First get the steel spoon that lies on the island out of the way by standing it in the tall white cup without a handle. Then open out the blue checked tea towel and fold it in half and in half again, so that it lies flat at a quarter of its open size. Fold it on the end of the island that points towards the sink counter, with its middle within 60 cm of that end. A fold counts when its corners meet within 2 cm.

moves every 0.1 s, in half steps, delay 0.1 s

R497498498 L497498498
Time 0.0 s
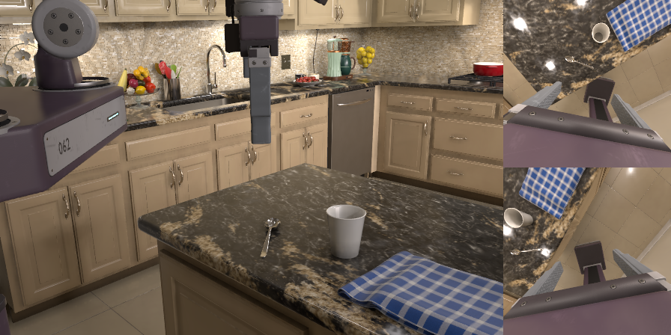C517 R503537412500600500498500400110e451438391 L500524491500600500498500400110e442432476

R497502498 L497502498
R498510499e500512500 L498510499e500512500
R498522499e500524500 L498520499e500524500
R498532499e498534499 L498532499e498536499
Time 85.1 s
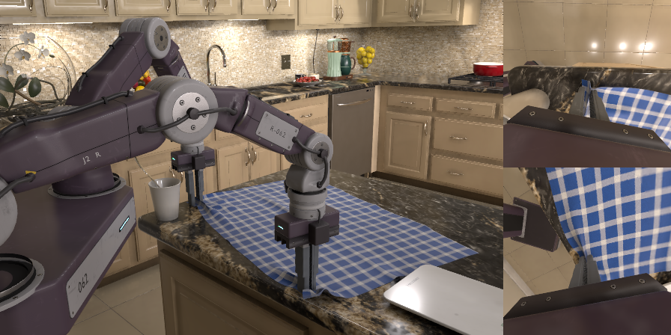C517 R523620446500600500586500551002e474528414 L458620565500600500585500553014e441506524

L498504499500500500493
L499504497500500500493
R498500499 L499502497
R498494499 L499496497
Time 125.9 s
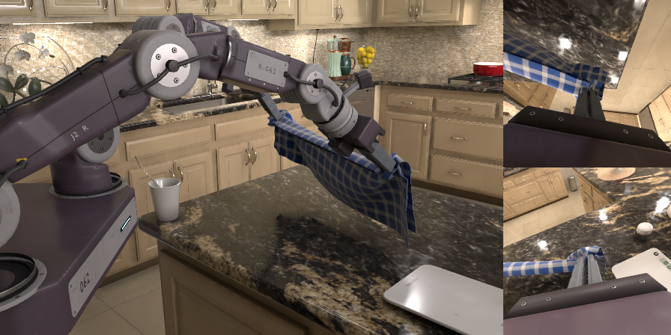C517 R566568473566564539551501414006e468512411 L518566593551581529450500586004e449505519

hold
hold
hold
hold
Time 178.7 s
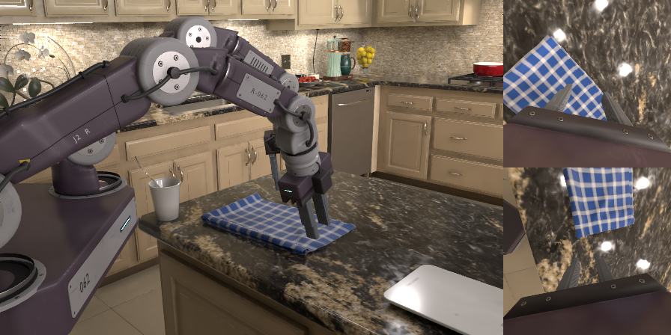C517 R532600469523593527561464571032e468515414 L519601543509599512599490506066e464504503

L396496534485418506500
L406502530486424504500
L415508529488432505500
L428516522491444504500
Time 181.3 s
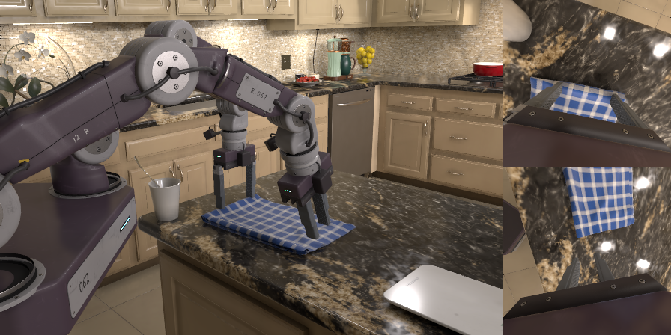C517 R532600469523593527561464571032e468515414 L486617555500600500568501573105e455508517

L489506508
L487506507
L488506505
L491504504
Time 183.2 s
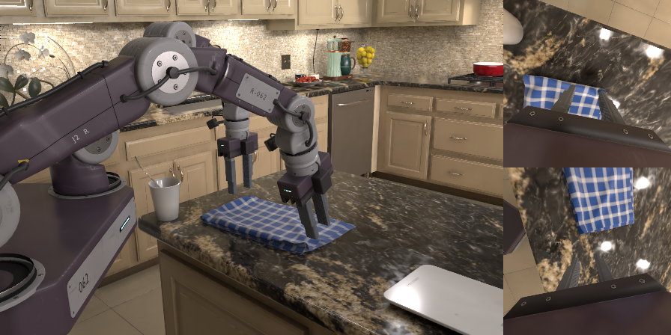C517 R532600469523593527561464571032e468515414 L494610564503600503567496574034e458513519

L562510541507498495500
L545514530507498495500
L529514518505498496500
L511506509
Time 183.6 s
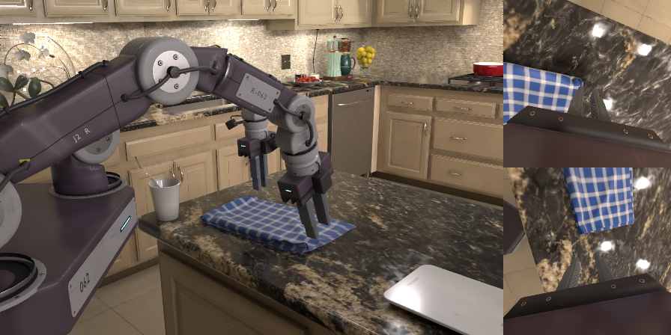C517 R532600469523593527561464571032e468514414 L505613572505600507566491575017e462524522

hold
hold
L498498499501500498500
L497500498
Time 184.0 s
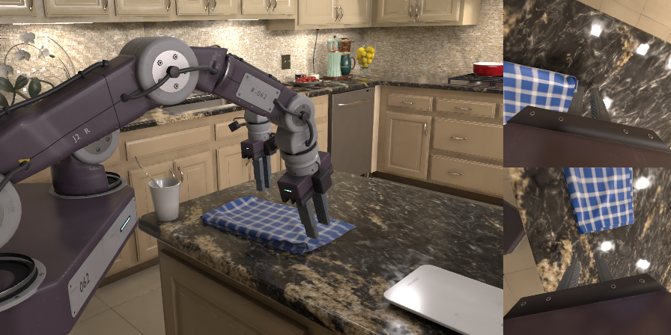C517 R532600469523593527561464571032e468514414 L506613573506600507565490575017e463525522

L492514493501492498500
L489526491500486500500
L490524492500490500500
L494518494
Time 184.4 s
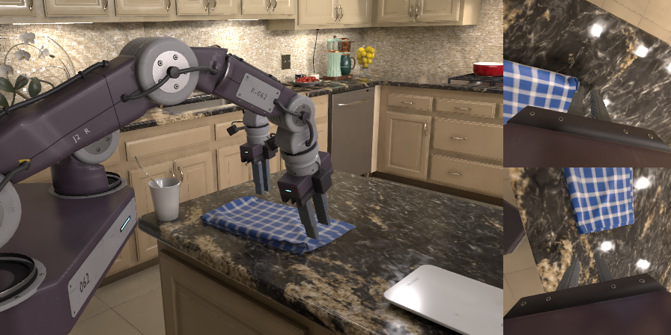C517 R532600469523593527561464571032e468514414 L505617572506600508561490579017e462525522

L496510495
L495506497
L494502499
L492504502
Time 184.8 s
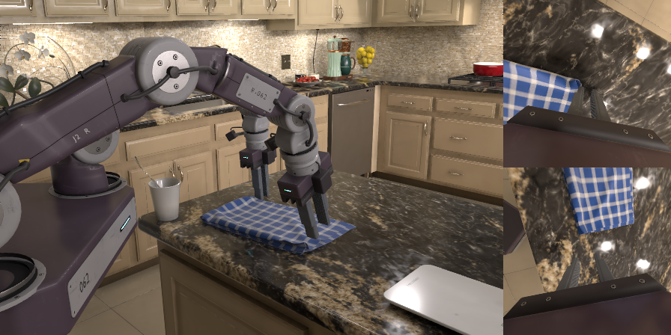C517 R532600469523593527561464571032e468514414 L505619572506599508560490579017e462525522

L490504506
L487502507
L487502507
L489502508
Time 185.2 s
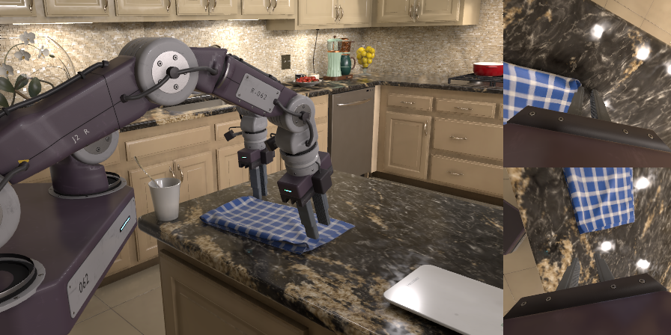C517 R532600469523593527561464571032e468515414 L503619573506599508560490579017e462525523

hold
hold
hold
L498494499
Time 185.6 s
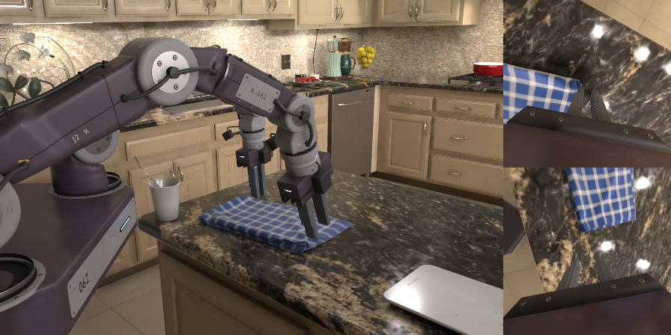C517 R532600469523593527561464571032e468515414 L502619574506599508560490579017e461526523

L498482499
L502466501
L506454497500500500527
L507456474
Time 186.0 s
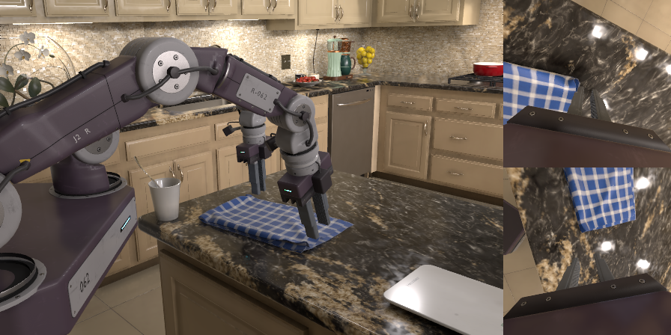C517 R532600469523593527561464571032e468514414 L503614574506599508560490579017e461523522

L505466450499500502540
L501480428495502504533
L502490414495502504540
L503498403494502506527
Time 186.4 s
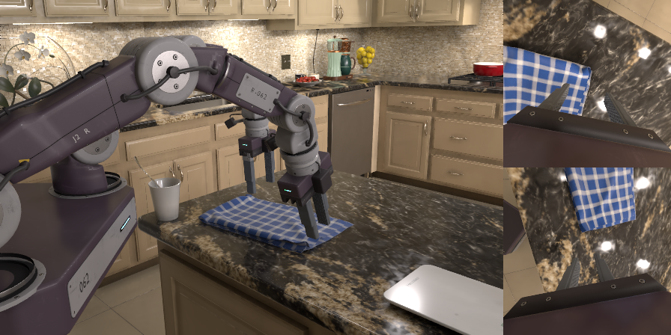C517 R532600469523593527561464571032e468514414 L505609561504600506561492579097e462513515

L504506399493502505500
L504512402493502505500
L503518408494502503500
L503526421494502503500
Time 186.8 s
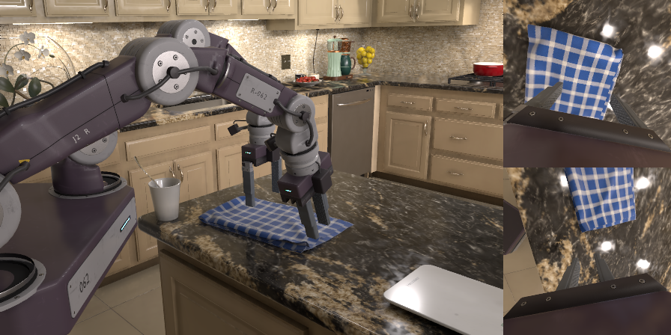C517 R532600469523593527561464571032e468514414 L506612541501600502562497578105e464507507

L502532439495502502500
L499532465496502503500
L498524487
L497516496
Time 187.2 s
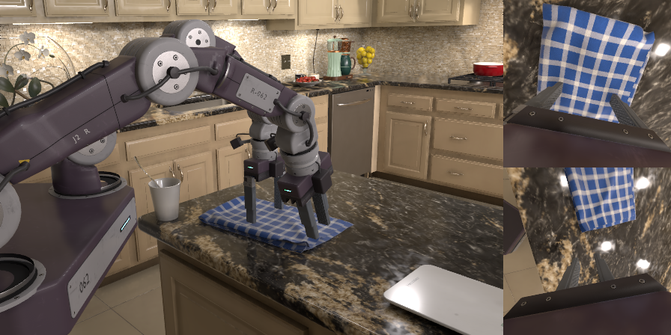C517 R532600469523593527561464571032e468514414 L507618533499600500563500578105e467508505

L498510499
L499502497501506498500
L499500497500512500500
L501500498500522500500
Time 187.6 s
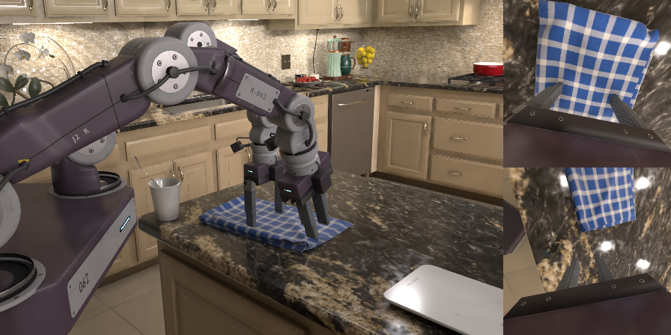C517 R532600469523593527561464571032e468514414 L507620533500600500566500575104e468509505

L503500499500530500500
L503500499500536500500
L503500499500540500500
L505500498500542500500
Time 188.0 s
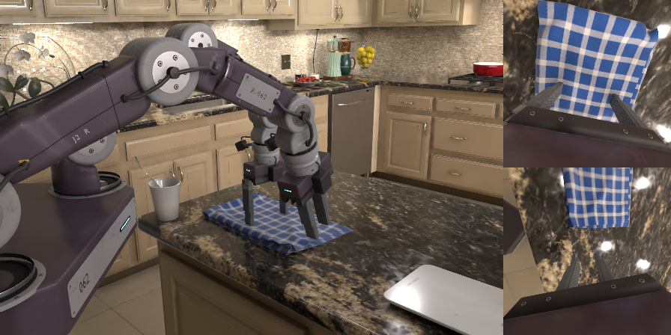C517 R532600469523593527561464571032e468515414 L508620533500600501582500557104e468510505

L505500498500542500500
L504500497499542502500
L505500496499542502500
L505500496500542500500
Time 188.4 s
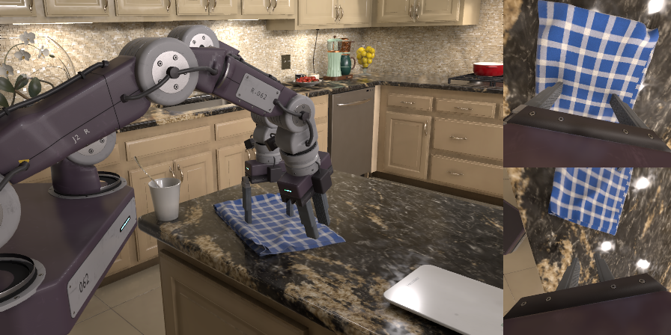C517 R532600469523593527561464571032e468515414 L509620533499600500596500529104e469511505

L506500494500544500500
L506500494500544500500
L506500494500542500500
L504500493500542500500
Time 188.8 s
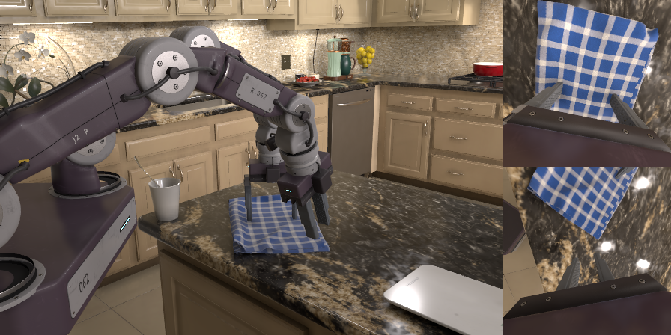C517 R532600469523593527561464571032e468515414 L511620532500600501600500499104e470511504

L505500491499542502500
L505500491499544502500
L505500491500544500500
L503500490500542500500
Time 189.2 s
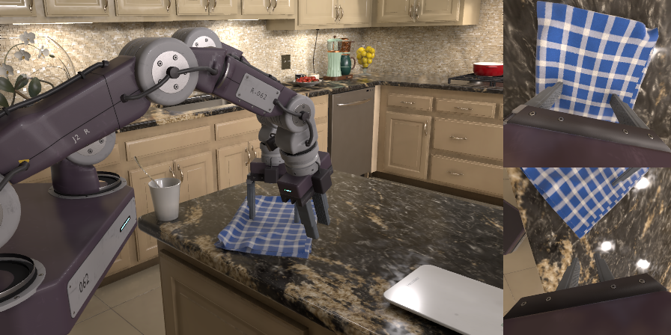C517 R532600469523593527561464571032e468515414 L512620531500600500595500468104e470511503

L503500490500542500500
L503500490500538500500
L500500491500534500500
L499500493500526500500
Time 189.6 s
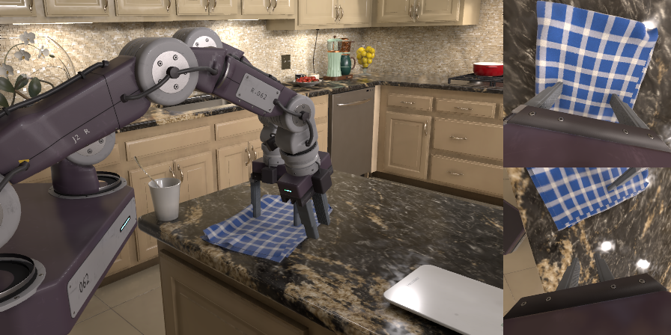C517 R532600469523593527561464571032e468514414 L513620529500600500583500444104e471511503

L498498495500518500500
L500490496
L504478497
L522462501504500497500
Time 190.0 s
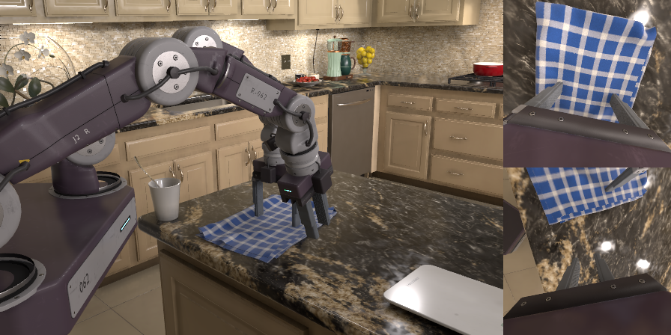C517 R532600469523593527561464571032e468515414 L514618529500600500578500437105e471510502

L545454502507500492473
L567458503510500490500
L575466505511500488500
L551480503508498490500
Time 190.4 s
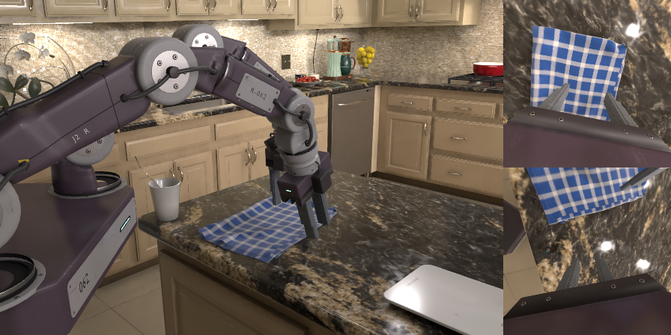C517 R532600469523593527561464571032e468514414 L527610530506600507578499437078e473511499

hold
hold
hold
hold
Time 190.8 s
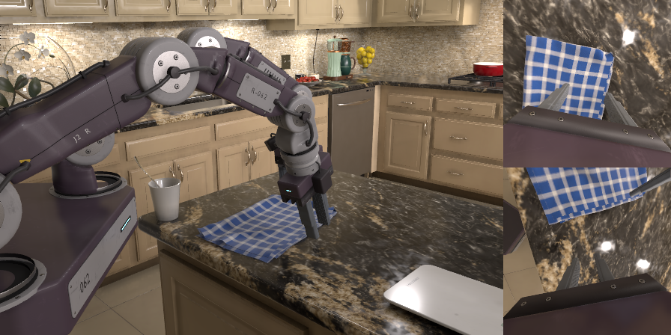C517 R532600469523593527561464571032e467514414 L529609530508599508578498438078e473511499

hold
L540492502507500492467
L581488506512500486460
L597492506515498485460
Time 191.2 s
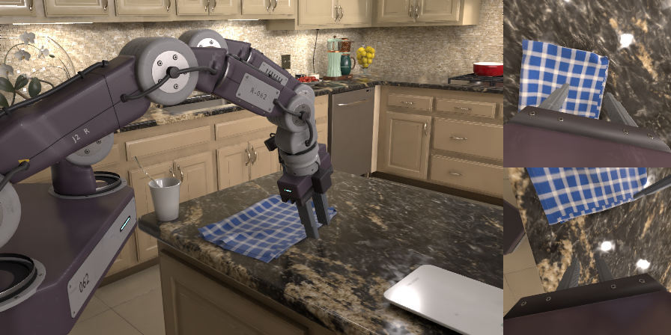C517 R532600469523593527561464571032e468514414 L538608531513598512578497438076e476515497

L593500506515498485460
L578512504512498486471
L558522503510500487500
L531516501
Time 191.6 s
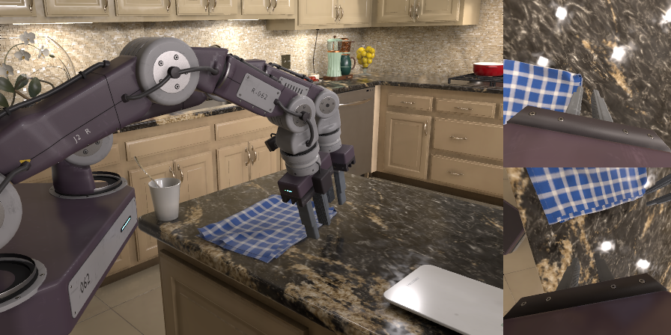C517 R532600469523593527561464571032e467514414 L554610532521596520579496439016e483528496

L512504500503500495500
L501498498
hold
hold
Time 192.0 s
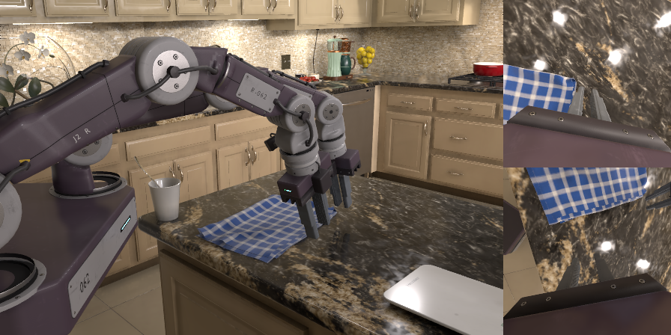C517 R532600469523593527561464571032e467514414 L556611533523595521579495439016e483530495

hold
R485512506496498500467 L497504505500494500500
R472524514492498502500 L496512511500490500500
R466530520490498501500 L497516514500488500500
R468530521490498501500 L497514514500490500500
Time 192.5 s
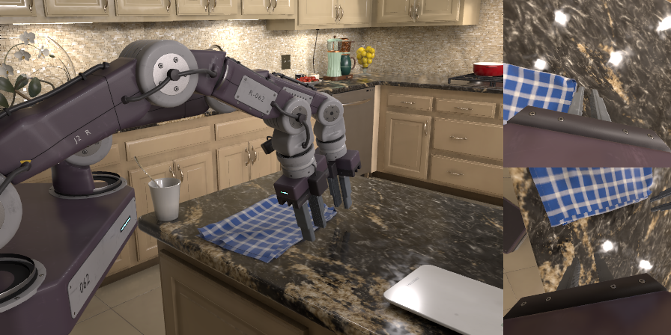C517 R528603471522595524560468573003e466517418 L556613534521595522582495442016e484534496

R469528519490498501500 L496508507501494498500
R467528518489498503500
R465528517490496501500 L497496498
R467530518490496501500
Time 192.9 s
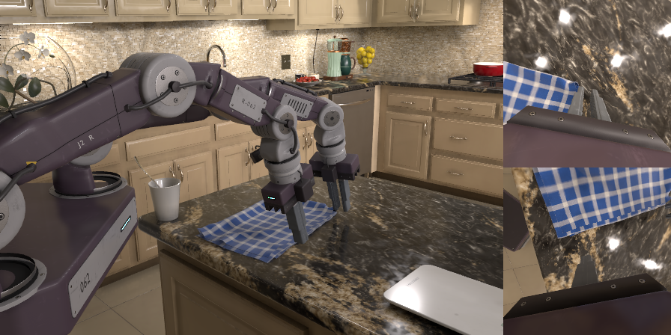C517 R522610476520597516559475576000e464522423 L556615536521595523584495446016e484535497

R466530520492498502500
R469526519492498502500
R481516510495498502500
hold
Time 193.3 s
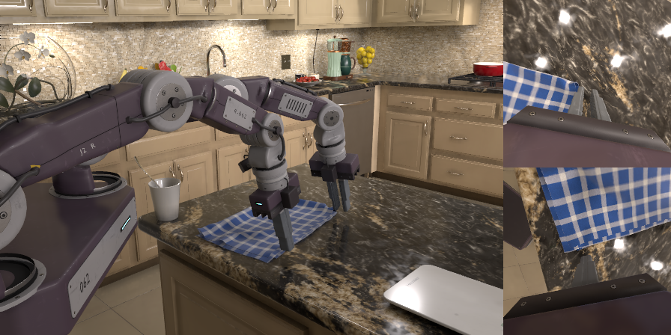C517 R516616480518598510558481579000e462528428 L556615536521595523584495446016e484535497

hold
hold
hold
R497506498 L497500496506508497500
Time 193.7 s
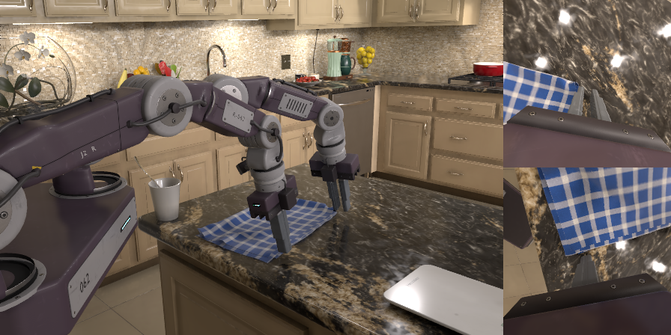C517 R516616480518598510558481579000e463528428 L556615536521595523584495446016e484535497

R497512498 L497502496513514493500
R497512498 L496502495514510492500
R497508501 L496502495509504491500
R495504502 L495504497
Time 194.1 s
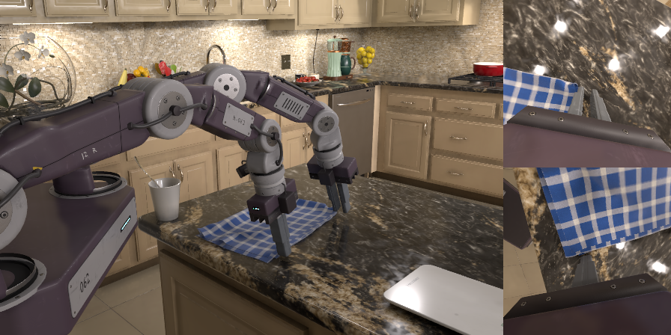C517 R515619480518598510558481579000e463530429 L556616536527592529580496440016e482527495

R494500503 L496506500
R495502502 L495508502
R496506500 L496508500
hold
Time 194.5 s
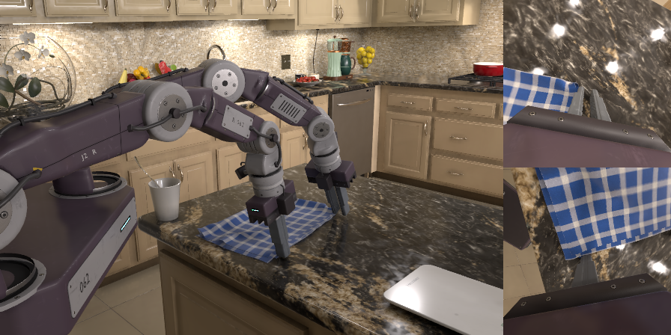C517 R515620481518598510558481579000e462531429 L555618536528591530579495439016e482528495

hold
hold
L500500500
L501500503
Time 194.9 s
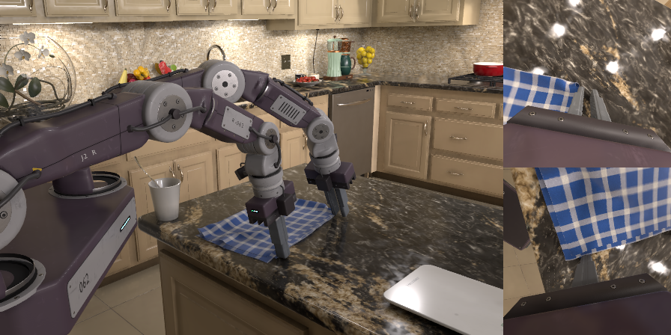C517 R515620481518598510558481579000e462531429 L555618536528591530579495440016e483528495

L502500505
L503500506
L505500507
L506500510
